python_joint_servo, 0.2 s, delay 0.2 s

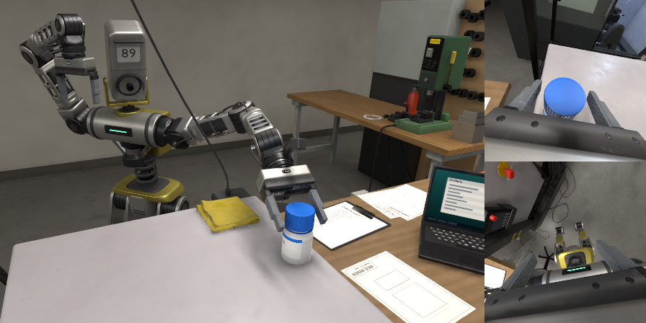R joints 156 8 -102 76 -26 105 -111, 279 6 229, 0 0 -100, 0 -100 0, 110. L joints -27 115 14 54 -82 33 22, 518 745 96, 68 54 -50, 62 -78 0, 84. Torso joints 442. Camera 1148 833 473, -88 -30 -37, -33 94 2
right.servo_j([2.724, 0.148, -1.787, 1.332, -0.454, 1.830, -1.932])
right.gripper.move(0.110)
left.servo_j([-0.471, 2.012, 0.244, 0.946, -1.437, 0.581, 0.390])
left.gripper.move(0.084)
torso.move(0.442)

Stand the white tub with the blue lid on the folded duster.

left.servo_j([-0.506, 1.990, 0.218, 0.968, -1.462, 0.517, 0.433])
